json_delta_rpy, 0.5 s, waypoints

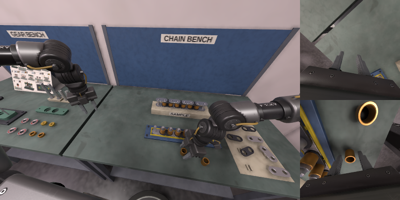R 381 -111 24, -6 27 -96, -97 -22 0, 49. L 430 404 171, 0 0 -100, 68 -73 0, 39. Base. Camera 133 17 563, 74 15 -66, 20 -98 0

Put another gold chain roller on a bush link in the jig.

{"right": {"position": {"x": 0.6, "y": 0.3, "z": -0.3}, "rotation": {"roll": -0.1, "pitch": 0.3, "yaw": 0.0}, "grip": 0.00}, "left": {"position": {"x": 0.0, "y": -0.1, "z": 0.0}}}
